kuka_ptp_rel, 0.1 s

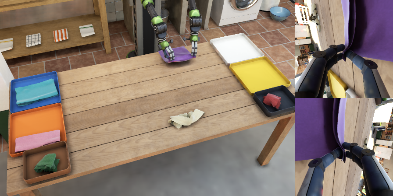R joints -9 35 29 3 -52 -12, 741 -91 90, 75 26 -61, 57 21 79, 0, tips 0 -10 145, 12 5 147, -12 8 146. L joints -9 37 26 4 -50 -13, 744 86 91, 75 -28 -60, -57 21 -80, 0, tips 0 9 146, 12 -6 147, -12 -5 147. Torso joints 810. Base. Camera 2173 -738 1393, -64 21 -74, 31 95 0

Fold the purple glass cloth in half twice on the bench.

R: PTP_REL {A1 0.00, A2 -0.36, A3 0.74, A4 -0.02, A5 -0.35, A6 0.03}
R: GRIP(0.2)
L: PTP_REL {A1 -0.01, A2 6.37, A3 -13.35, A4 0.46, A5 7.01, A6 -0.64}
L: SET_thumb({thumb_x 0.0, thumb_y -1.1, thumb_z -0.9})
